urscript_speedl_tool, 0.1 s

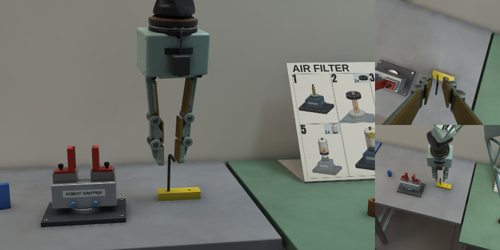R -37 230 884, -4 99 16, 95 -1 32, 30. Camera 336, 0 20 98, 100 0 0

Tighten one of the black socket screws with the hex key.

speedl(in_tool([0.001, 0.003, 0.006, -0.02, -0.04, 0.01]), a=5)
rq_move(255)
